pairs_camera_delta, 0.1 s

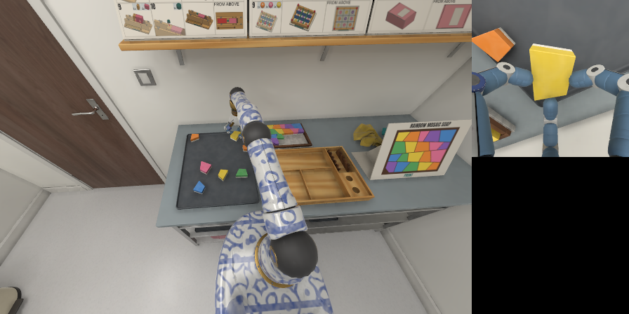R 6 -142 950, 0 61 79, -54 -67 51, 37, tips 0 -30 133, 25 17 134, -17 10 129. Base. Camera 745, 0 -61 -79

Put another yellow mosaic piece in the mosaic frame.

position x=+19 y=-3 z=-2 rotation rx=+0.0 ry=-10.3 rz=-13.5 grip=-15 thumb thumb_x=+0 thumb_y=+9 thumb_z=-5 index index_x=-6 index_y=-12 index_z=-5 middle middle_x=+0 middle_y=+0 middle_z=+0
